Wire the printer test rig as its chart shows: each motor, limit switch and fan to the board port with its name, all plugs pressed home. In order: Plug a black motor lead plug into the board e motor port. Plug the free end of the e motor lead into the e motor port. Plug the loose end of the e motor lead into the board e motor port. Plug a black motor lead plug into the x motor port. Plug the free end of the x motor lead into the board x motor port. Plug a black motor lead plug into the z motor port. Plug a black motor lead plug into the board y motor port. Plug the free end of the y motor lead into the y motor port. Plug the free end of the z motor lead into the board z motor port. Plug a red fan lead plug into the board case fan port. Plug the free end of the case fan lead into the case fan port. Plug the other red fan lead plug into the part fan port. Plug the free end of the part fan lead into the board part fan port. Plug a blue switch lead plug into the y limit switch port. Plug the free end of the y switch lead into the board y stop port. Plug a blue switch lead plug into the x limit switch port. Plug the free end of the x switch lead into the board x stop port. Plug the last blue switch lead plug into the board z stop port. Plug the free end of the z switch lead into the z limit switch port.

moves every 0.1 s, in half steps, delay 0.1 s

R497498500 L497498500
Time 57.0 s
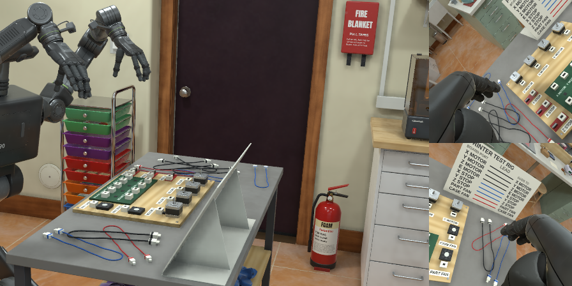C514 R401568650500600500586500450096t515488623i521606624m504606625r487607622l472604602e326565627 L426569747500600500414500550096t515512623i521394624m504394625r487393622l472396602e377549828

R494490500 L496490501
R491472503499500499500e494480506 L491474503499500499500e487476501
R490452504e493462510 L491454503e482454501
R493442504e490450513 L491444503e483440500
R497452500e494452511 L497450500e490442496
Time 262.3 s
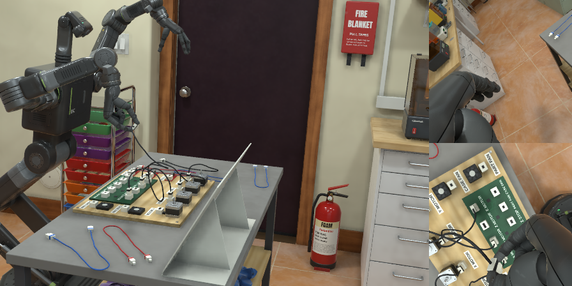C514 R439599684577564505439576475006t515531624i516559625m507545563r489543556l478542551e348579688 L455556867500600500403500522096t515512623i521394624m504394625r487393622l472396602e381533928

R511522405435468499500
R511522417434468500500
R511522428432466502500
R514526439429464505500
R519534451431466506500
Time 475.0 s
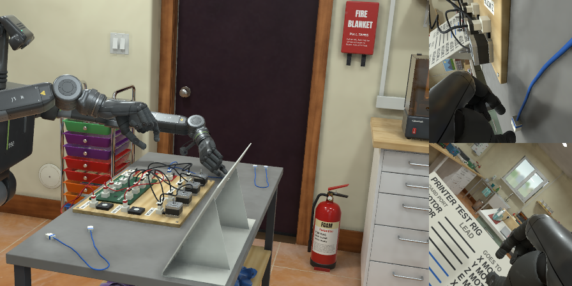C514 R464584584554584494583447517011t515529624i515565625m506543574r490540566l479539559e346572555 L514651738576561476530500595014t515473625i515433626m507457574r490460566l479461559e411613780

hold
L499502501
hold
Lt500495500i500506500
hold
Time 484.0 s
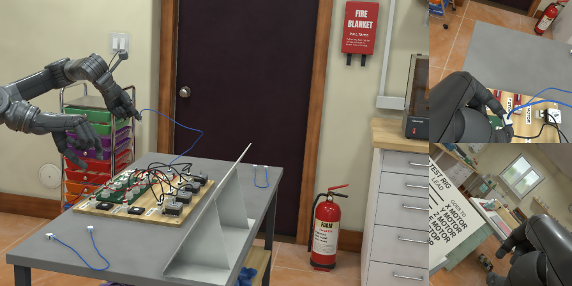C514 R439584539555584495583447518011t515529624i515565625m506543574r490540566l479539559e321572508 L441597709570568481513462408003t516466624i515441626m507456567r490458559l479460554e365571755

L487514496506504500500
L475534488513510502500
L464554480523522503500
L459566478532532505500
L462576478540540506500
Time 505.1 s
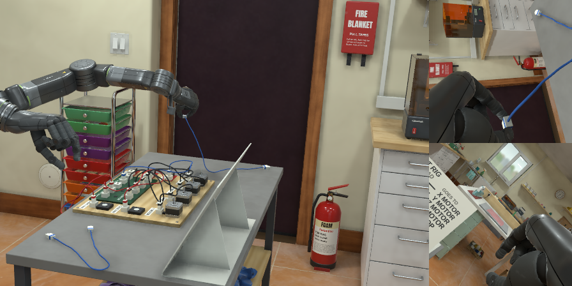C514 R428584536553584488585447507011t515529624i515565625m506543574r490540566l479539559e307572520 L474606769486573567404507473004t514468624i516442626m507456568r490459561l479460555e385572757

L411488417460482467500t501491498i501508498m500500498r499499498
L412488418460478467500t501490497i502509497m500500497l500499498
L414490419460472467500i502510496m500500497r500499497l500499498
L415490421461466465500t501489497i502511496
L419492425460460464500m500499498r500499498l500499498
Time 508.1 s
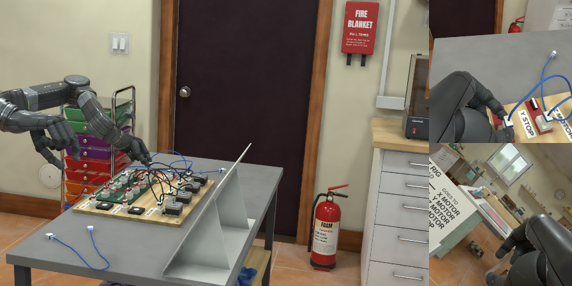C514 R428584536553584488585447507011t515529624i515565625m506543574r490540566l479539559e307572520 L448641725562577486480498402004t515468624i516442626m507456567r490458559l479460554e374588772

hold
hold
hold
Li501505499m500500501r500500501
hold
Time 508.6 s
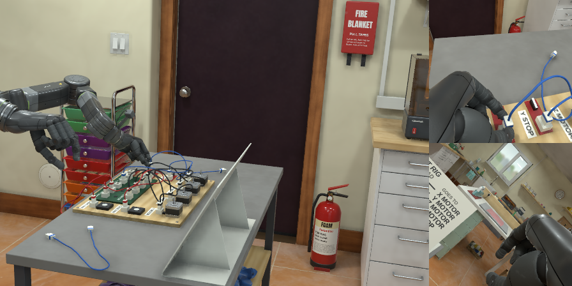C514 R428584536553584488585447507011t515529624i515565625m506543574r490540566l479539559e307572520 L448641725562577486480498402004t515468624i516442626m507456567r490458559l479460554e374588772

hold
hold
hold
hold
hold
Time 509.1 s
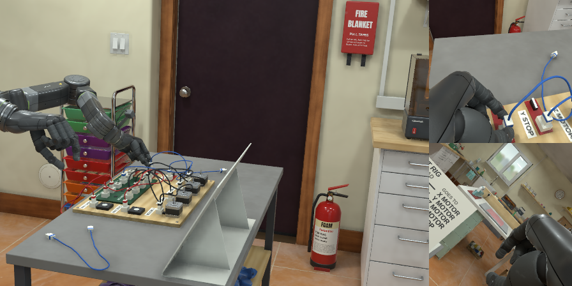C514 R428584536553584488585447507011t515529624i515565625m506543574r490540566l479539559e307572520 L448641725562577486480498402004t515468624i516441626m507456568r490458560l479460554e374588772

hold
hold
hold
hold
hold
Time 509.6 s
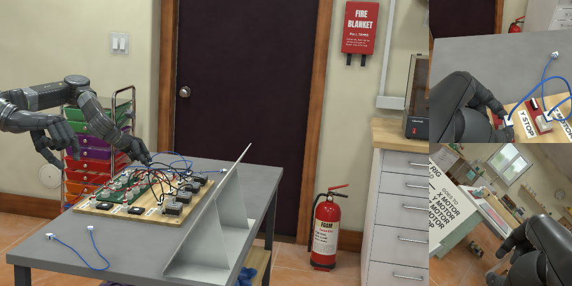C514 R428584536553584488585447507011t515529624i515565625m506543574r490540566l479539559e307572520 L448641725562577486480498402004t515468624i516441626m507456568r490458560l479460554e374588772

hold
hold
hold
hold
hold
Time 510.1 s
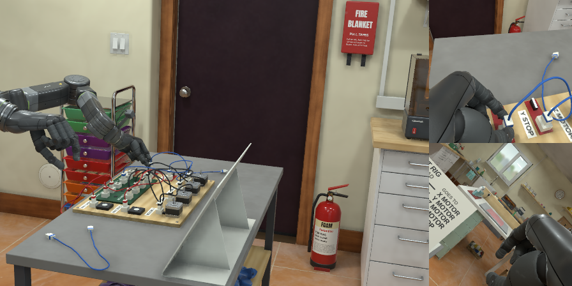C514 R428584536553584488585447507011t515529624i515565625m506543574r490540566l479539559e307572520 L448641725562577486480498402004t515468624i516441626m507456568r490458560l479460554e374588772

hold
hold
hold
hold
hold
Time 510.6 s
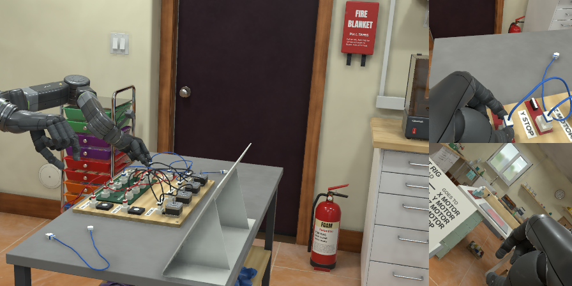C514 R428584536553584488585447507011t515529624i515565625m506543574r490540566l479539559e307572520 L448641725562577486480498402004t515468624i516441626m507456568r490458560l479460554e374588772

hold
hold
hold
L499506501
L500512503
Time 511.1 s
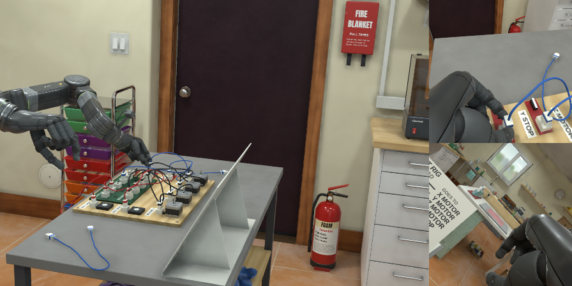C514 R428584536553584488585447507011t515529624i515565625m506543574r490540566l479539559e307572520 L448641725562577486480498402004t515468624i516441626m507456568r490458560l479460554e374588772

L500514503
L500510500
L500506500
hold
hold
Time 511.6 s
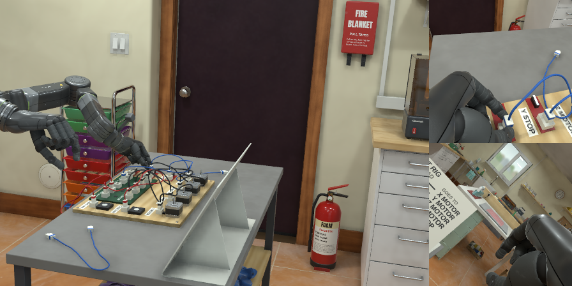C514 R428584536553584488585447507011t515529624i515565625m506543574r490540566l479539559e307572520 L449644725562577486480498402004t516468624i516441626m507456568r490458560l479460554e375589772

hold
L494504500503500492500t500493498i501508497
L493508498507498485500t501488496i502513495m500500498r500500499l500499499
L493510498t501485495i502515494m500500497r500499497l500499498
L497512500t501483494i503516494
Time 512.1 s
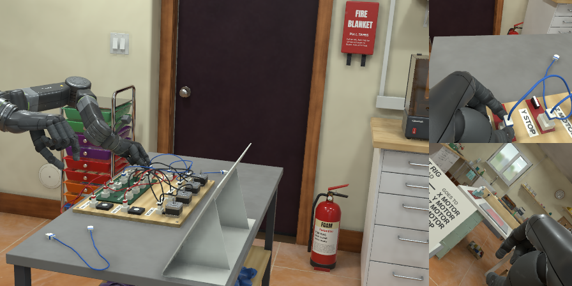C514 R427584536553584488585447507011t515529624i515565625m506543574r490540566l479539559e307572520 L448644725567573488481502402003t516467624i516442626m507456567r490458560l479459554e375590771

L500514500t501482494i503518493m500499497l500499498
L500516500500500500500t501481494i503519493r500500498
L501514501
Lt500482494l500500499
L501510501i502520492r500499499
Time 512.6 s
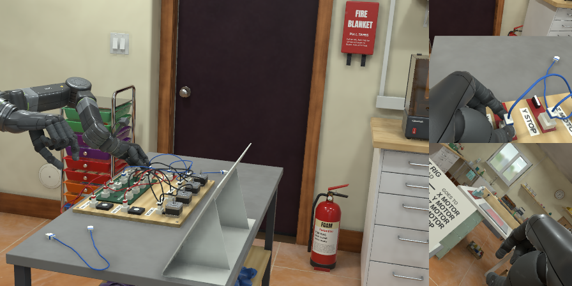C514 R427584536553584488584447507011t515529624i515565625m506543574r490540566l479539559e307572520 L448645725568572489481502402002t517466624i517442626m507455563r490457556l478458551e376591771

L501506501
L500502500
L500500500
hold
hold
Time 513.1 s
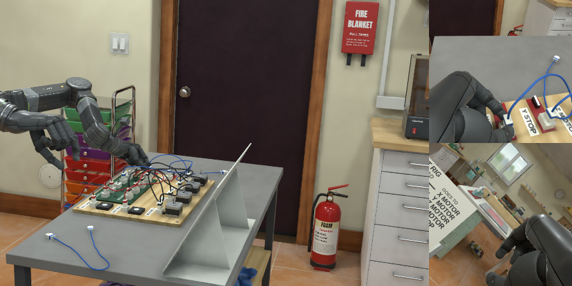C514 R428584536553584488585447507011t515529624i515565625m506543574r490540566l479539559e307572520 L448645725568573489481502402002t516466624i516442626m507455563r490457556l478458551e376590771

L501506499506500509500t501478492i505524490
L503508497510500516500t501477491i505525489
L503514497508500514500m500500499e517488486
L503516500t500477491
L501514501
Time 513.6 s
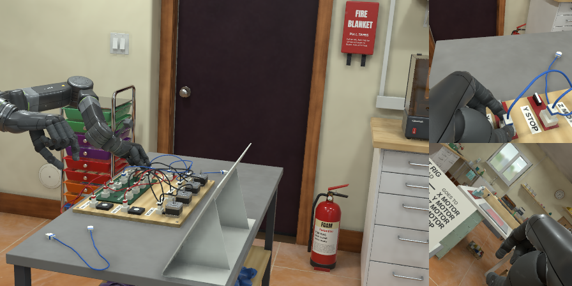C514 R427584536553584488585447507011t515529624i515565625m506543574r490540566l479539559e307572520 L448646725563577492481506402002t516466624i516442626m507455563r490457556l478458551e378589769

hold
L500510503
L500506503
L500502503
L500498503
hold
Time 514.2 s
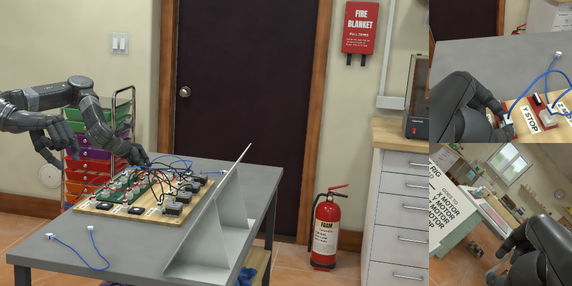C514 R427584536553584488585447507011t515529624i515565625m506543574r490540566l479539559e307572520 L448646725562578492481506402002t516466624i516442626m507455562r490457556l478458551e378589769

hold
L499500501
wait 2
L499498501t500488496i502513495
L499496501t500499500i500501500
L499494501t500501500i500499500
L496492501t500501500i500498500
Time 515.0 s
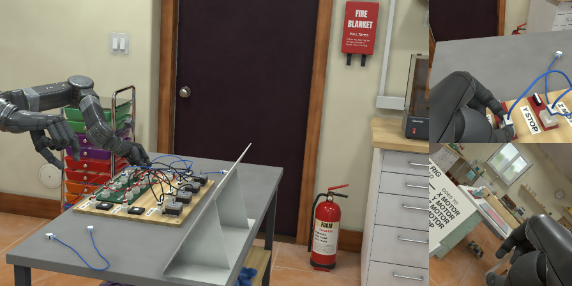C514 R428584536553584488585447507011t515529624i515565625m506543574r490540566l479539559e307572520 L448646725562578492481506402003t515467624i516442626m507455562r490457556l478458551e378588769

L489476500t500501500i500498500
L476454498t500502500i499498500
L459418495t500507499i499492499m500501504r500502504l501501503
L448390495t500506500r500501503
L445376495501502501500t500503500i500494499m499501508r500502507l501502506
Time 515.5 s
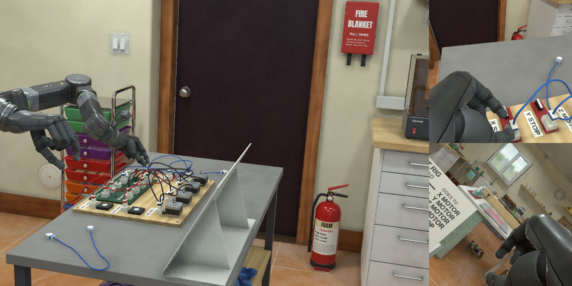C514 R428584536553584488585447507011t515529624i515565625m506543574r490540566l479539559e307572520 L444637725562578492481506402009t515471624i515438626m507455563r490457556l478459551e375586771

L448378495506504509500i500498500r500500504e477460508
L463396494517518526500r500500504
L482420493526534541500i500501500m500499503r500500502l500500502
L499448493530550543500m500500502r500500502l500500502
L510462493532562536500m500500502
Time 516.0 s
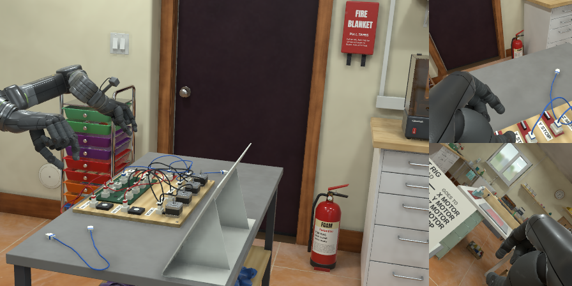C514 R427584536553584488585447507011t515529624i515565625m506543574r490540566l479539559e307572520 L433611723548587494468511406015t515474624i515432625m506457571r490458563l479461557e370578773

L518474493529570522500m500500502r500500502
L526478492527574513500m500500502r500501501l501500501
L536478491523576503500r500501501
L547472485523576495500r500501501
L560466481520570483500e480510514
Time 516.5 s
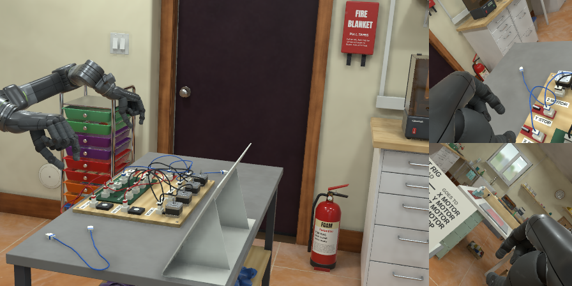C514 R428584536553584488585447507011t515529624i515565625m506543574r490540566l479539559e307572520 L438604721527596496419521445014t515474624i515432625m506457574r490459565l479461559e365579777

L567462480515560478500
L563464481509538483500
L551472484503516492500
L530482488
L511492495
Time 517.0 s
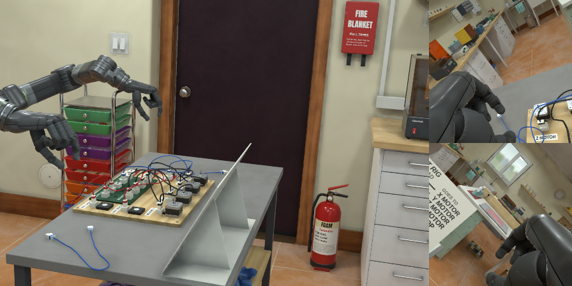C514 R428584536553584487585447507011t515529624i515565625m506543574r490540566l479539559e307572520 L453596716536593494407535486014t515474624i515432625m506457574r490460566l479461559e365578777

hold
hold
B500500501
B504503510
B510509527
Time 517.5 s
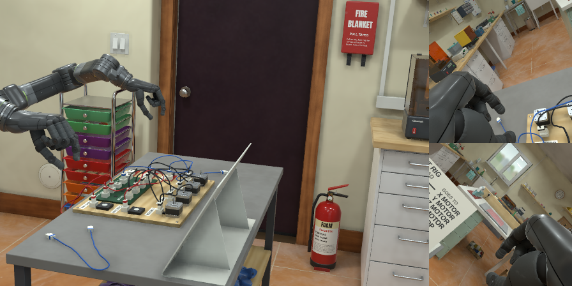C514 R428584536553584488585447507011t515529624i515565625m506543574r490540566l479539559e307572520 L454595716537593493408535486014t515474624i515432625m506457574r490460566l479461559e366578776

B515516546
B519520558
B521522562
B519520557
B515516544
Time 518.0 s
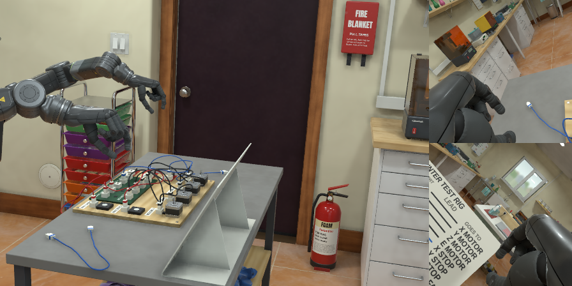C514 R455584564555584496582447521011t515529624i515565625m506543574r490540566l479539559e338572529 L452595746537593499411535471014t515474624i515432625m506457574r490460566l479461559e354578791

B509510528
hold
hold
hold
hold
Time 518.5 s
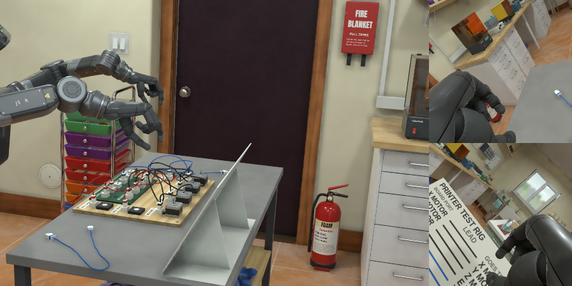C514 R467584582555584501580447528011t515529624i515565625m506543574r490540566l479539559e353572536 L448595762537593502414535463014t515474624i515432625m506457574r490460566l479461559e347578799

hold
hold
hold
hold
hold
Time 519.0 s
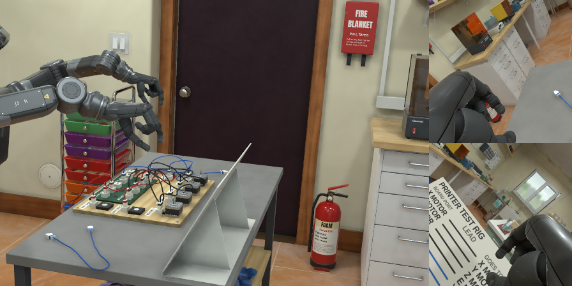C514 R467584581555584501580447528011t515529624i515565625m506543574r490540566l479539559e354572536 L449595762537593503414535463014t515474624i515432625m506457574r490460566l479461559e348578798

L503500497496488499500t500498500i500502500
L511504495492472497500t500494499i501506499m500500498r500500498l500500499
L524510490485452493500t500498500i500502500m500499500r499500500l500501500
L531514486479438490500t500501500i500499500m500500501r500500501l500500501
L537514484476428490500r500500501l500500501
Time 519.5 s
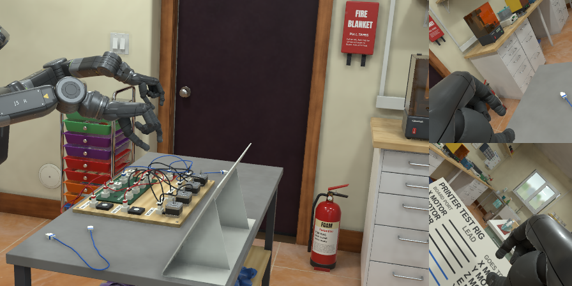C514 R467584581555584501580447528011t515529624i515565625m506543574r490540566l479539559e354572536 L451596761538592504423534447009t515470624i516436625m506457573r490460565l479461559e353575796

L537512484475426488500m500500501
L534512484473428487500e583472436
L533512485472428485500
L531510486472428485500
L531514486471428487500
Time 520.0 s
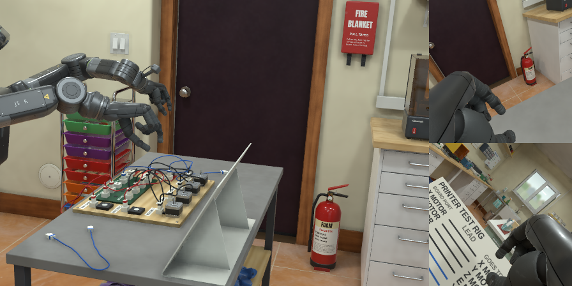C514 R467584581555584501580447527011t515529624i515565625m506543574r490540566l479539559e354572536 L461600757544589509474522406013t515473624i516433625m506456575r490460566l479461560e374569782

L531514486469430485500e561488427
L530514488468430484500e549474424
L528508489468430481500e541470424
L526508489468430481500e538482427
L524508490466432480500e536496434
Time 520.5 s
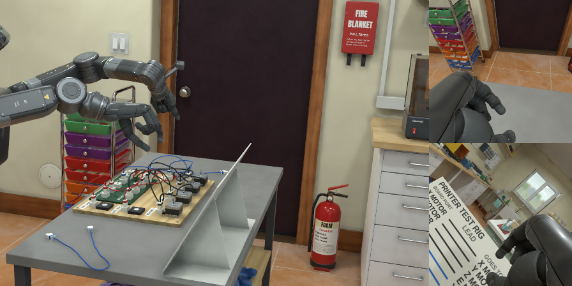C514 R467584581555584501580447527011t515529624i515565625m506543574r490540566l479539559e354572536 L469603754549586514536494407013t515473624i516433625m506456575r490460566l479461560e388565763

L524510490465432478500e533512443
L523508492465434478500
L521508493464434477500
L518508493464436477500
L517506495462436475500
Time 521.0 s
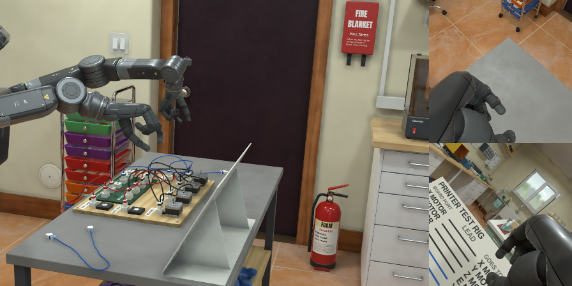C514 R467584581555584501580447527011t515529624i515565625m506543574r490540566l479539559e354572536 L476606751554582519577461450013t515473624i516433625m506456575r490460566l479461560e396567749

L514506495462436475500
L513506496461436474500
L513506496459438472500
L513506499459438472500
L511506500458440471500
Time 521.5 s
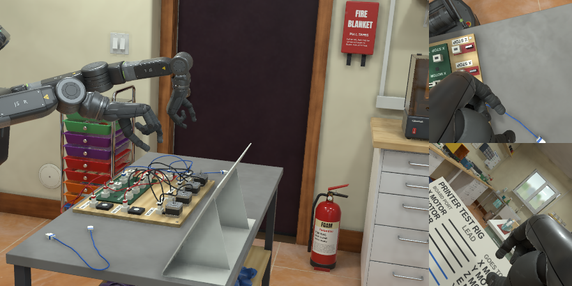C514 R467584581555584501580447527011t515529624i515565625m506543574r490540566l479539559e353572536 L481608749559577525576437514013t515473624i516433625m506456575r490460566l479461560e399571746

L510506499458440471500
L508506500457440470500
L509508497455442468500
L507508499454444467500
L508510500454444467500
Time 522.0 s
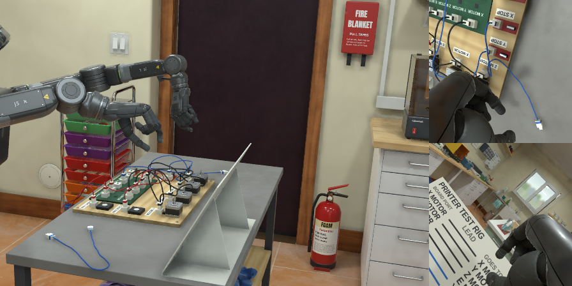C514 R467584581555584501580447528011t515529624i515565625m506543574r490540566l479539559e353572536 L484610749563571530536438570013t515473624i516433625m506456575r490460566l479461560e393576762

L510512502454444467500
L510516502454446467500
L513518502452448465500
L515524504454448464500
L524538505457454467500
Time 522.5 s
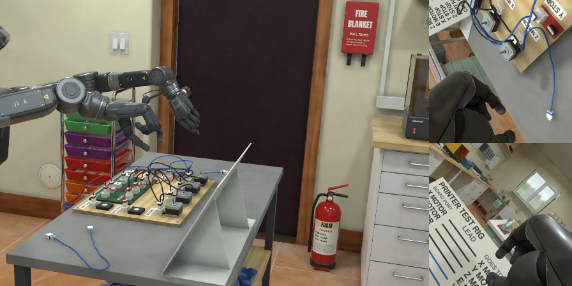C514 R467584581555584501580447528011t515529624i515565625m506543574r490540566l479539559e354572536 L488613749567566535481470593013t515473624i516433625m506456575r490460566l479461560e382584779

L534554506464464471500
L551582512478478483500
L562600518
L563602519
L553590518
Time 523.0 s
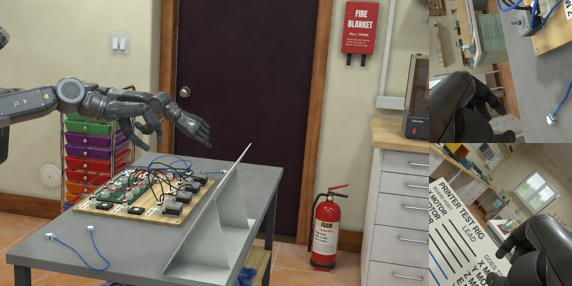C514 R467584581555584501580447528011t515529624i515565625m506543574r490540566l479539559e354572536 L499630752569563537453500588013t515473624i516433625m506456575r490460566l479461560e382596780

L535562513
L520538509
L510514504
hold
hold
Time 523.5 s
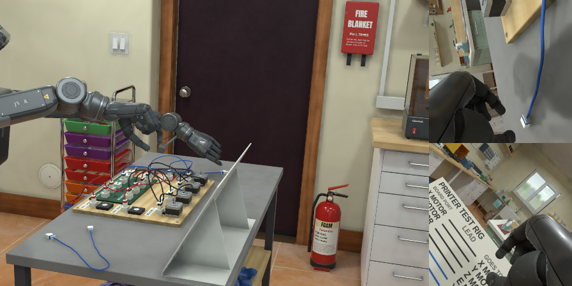C514 R467584581555584501580447528011t515529624i515565625m506543574r490540566l479539559e353572536 L508645755569562537453500588013t515473624i516433625m506456575r490460566l479461560e389605771

hold
L506510503
L514522506500502497500
L520534506
L518536505
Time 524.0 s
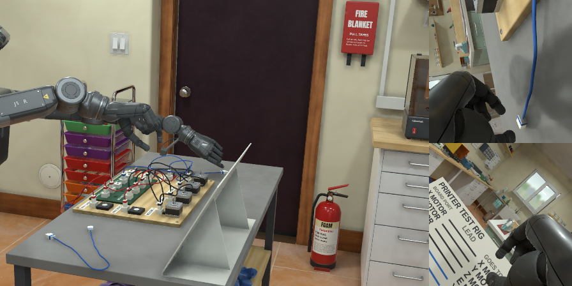C514 R467584581555584501580447527011t515529624i515565625m506543574r490540566l479539559e354572536 L510648755570562536454500589013t515473624i516433625m506456575r490460566l479461560e390607769

L511532503
L503522503
L499508504500502497500
hold
L497500500500500500500i499500500
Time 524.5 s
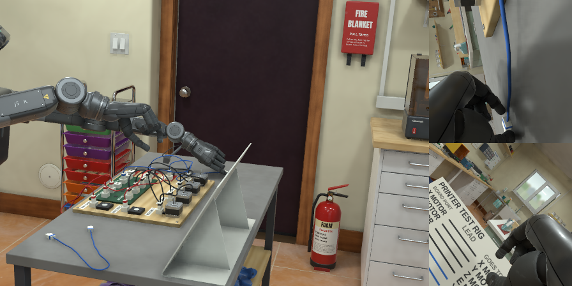C514 R467584581555584501580447527011t515529624i515565625m506543574r490540566l479539559e353572536 L512654756571561535455501589013t515473624i515433625m506456575r490460566l479461560e393612764

Lt500498500i499502500
Lt501496500i500504500
L499500501i501504500
Lt501496500i501505500
Lt501496500i501505500
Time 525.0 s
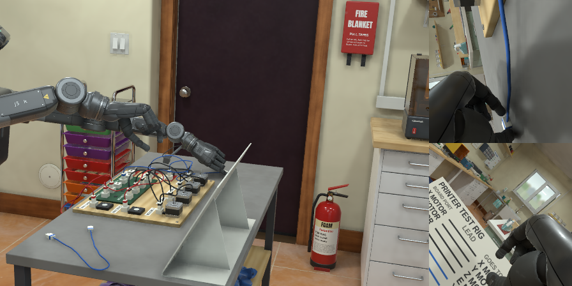C514 R467584581555584501580447527011t515529624i515565625m506543574r490540566l479539559e354572536 L513654756571561536455501589009t514470624i515435625m506456575r490460566l479461560e393612763

Li500506500
L497498503t500496500i500507500
L497490503t500496500i501507499
L496476504t501500500i500504499
L497452503t501495498i501507497m500500499r500500499l500500499
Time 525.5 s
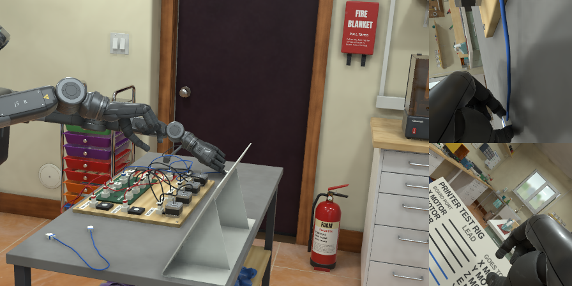C514 R467584581555584501580447527011t515529624i515565625m506543574r490540566l479539559e354572536 L512653756571561536455500589004t515467625i515440626m506456575r490460566l479461560e393612764

L497436500t501494498m500500497r500500497l501500497
L497438500t500494498i501504499
L497452500m500500497r500500497
L499476501m500500497r500500497l500500498
L499490501m500500497
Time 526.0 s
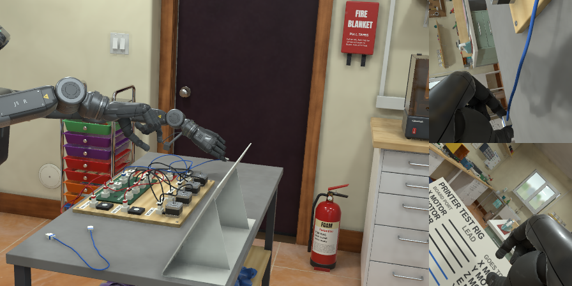C514 R467584581555584501580447527011t515529624i515565625m506543574r490540566l479539559e353572536 L512640756571561536455500589003t515467624i516440626m506456571r490460563l479461557e392605766

hold
Li500506498m500500498r500499499l500499499
hold
L497486500
L496468499
L493438496
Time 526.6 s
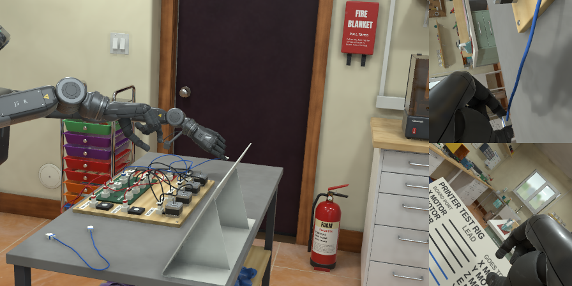C514 R467584581555584501580447528011t515529624i515565625m506543574r490540566l479539559e354572536 L512640756571561536455500589003t515467624i516441626m507456568r490459561l479460555e392604767

L489408491
L483388486500502500500
L478378480501504501500
L469382477508512503500
L464390471517524506500
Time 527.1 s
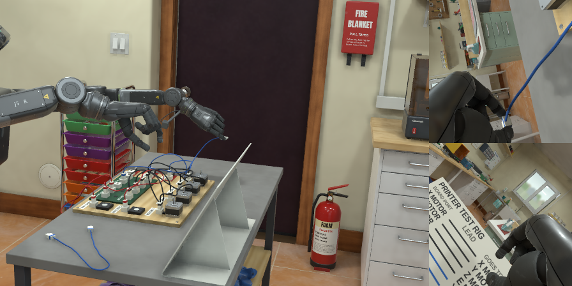C514 R467584581555584501580447528011t515529624i515565625m506543574r490540566l479539559e353572536 L510617753571561535456500590003t515467624i516441626m507456568r490459561l479460555e390593770

L458402471527538510500
L454410467534548512500t501494499r500499499l500500499
L451424464539552512500t501493498i501506498m500500499
L448436461545556512500t501492498i501507498m500500498r500499498l500499498
L447446462551558512500t501491497i501509497m500500497r500499498
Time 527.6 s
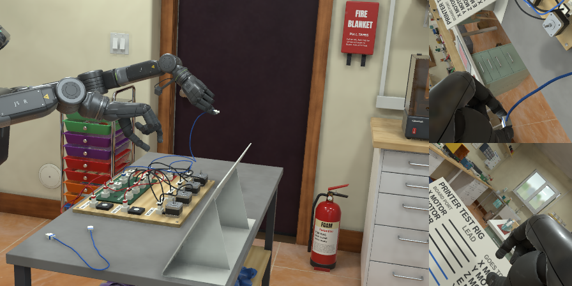C514 R467584581555584501580447527011t515529624i515565625m506543574r490540566l479539559e354572536 L500594745577559526487475596003t515467624i516441626m507456568r490458560l478460554e390580768

L444454465554558512500t501490497m500500497r499499497l500499498
L444464468556558512500i501510497m500500497l500499498
L444472468558558511500i502510497m500499498
L444480468561558511500r500499499
L444486471561558511500
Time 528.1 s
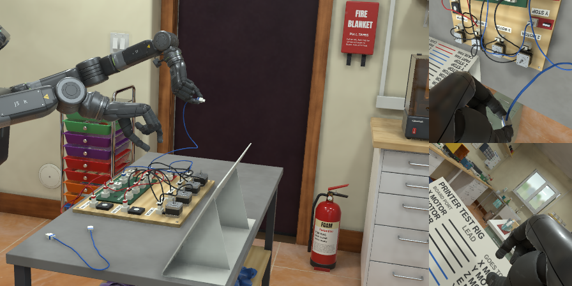C514 R467584581555584501580447527011t515529624i515565625m506543574r490540566l479539559e354572536 L486583735581557513535436568003t515466624i516441626m507456564r490457557l478458552e391568761

L445492472559556509500
L447498474559556509500e489468491
L445504475562556509500e487472496
L444508476562556509500
L444514476561556508500
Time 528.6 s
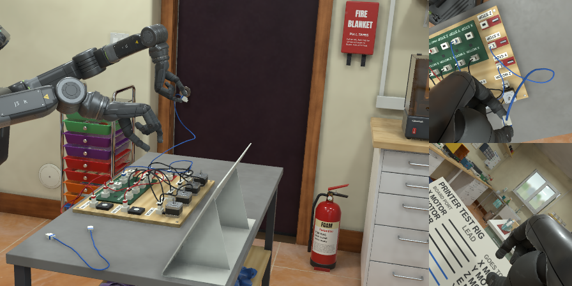C514 R467584581555584501580447527011t515529624i515565625m506543574r490540566l479539559e354572536 L473581728581559503559419503003t515466624i516441626m507455563r490457556l478458551e388561759

L444516479559558507500
L444520482558558508500e477470508
L444524482558558508500e472464508
L442528481558558508500e470460504
L442534484555558508500e476474507
